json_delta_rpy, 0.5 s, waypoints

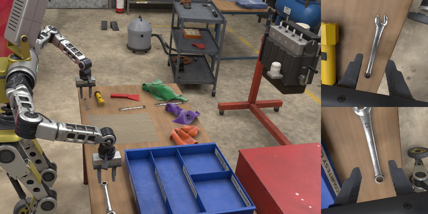R 383 -507 103, -1 0 -100, -100 -4 1, 46. L 353 313 58, 0 0 -100, -100 -5 0, 39. Base. Camera 244 -1706 1130, 24 84 -49, 97 -24 7

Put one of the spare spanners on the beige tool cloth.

{"right": {"position": {"x": 1.9, "y": -6.6, "z": -78.5}, "rotation": {"roll": 0.2, "pitch": -0.5, "yaw": -0.5}, "grip": 0.38}, "left": {"position": {"x": -0.1, "y": 0.1, "z": -33.6}, "rotation": {"roll": 0.0, "pitch": -0.1, "yaw": 0.1}, "grip": 0.33}}
